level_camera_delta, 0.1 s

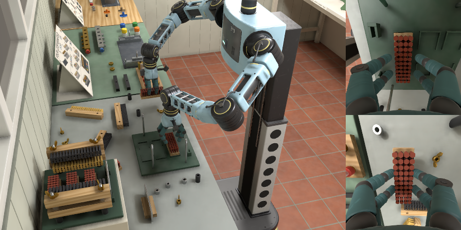R -119 1030 1633, 0 100 0, 24 0 -97, 28, tips 19 -22 130, 19 23 130, -19 23 130, -19 -22 130. L -16 1043 1260, 0 100 0, -97 0 -24, 42, tips 19 29 130, 19 -29 131, -19 -29 131, -19 29 131. Base. Camera 1115, -1 59 81, 100 1 0

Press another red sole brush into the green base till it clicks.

R500500500500500500485t500521492i500467484m500467484r500532484 L505496499498493499501t500500500i500500500m500500500r500500500
